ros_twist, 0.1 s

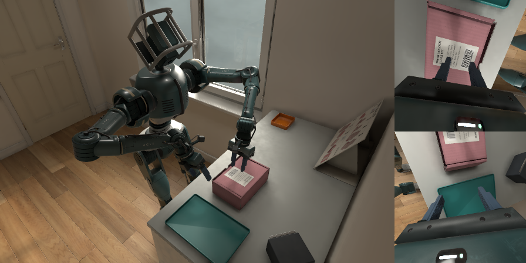R 425 -189 178, 33 23 -91, 94 -2 34, 80. L 489 -3 126, 1 -18 -98, -100 4 -2, 42. Base. Camera 905 -724 920, -55 60 -59, 76 65 -4

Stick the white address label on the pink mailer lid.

right_twist: {linear: {x: 0.000, y: 0.000, z: 0.000}, angular: {x: 0.00, y: 0.00, z: 0.00}}
right_gripper: {position: 0.080}
left_twist: {linear: {x: -0.017, y: 0.179, z: 0.142}, angular: {x: 0.01, y: -0.11, z: 0.01}}
left_gripper: {position: 0.080}
cmd_vel: {linear: {x: 0.000, y: 0.000}, angular: {z: 0.00}}
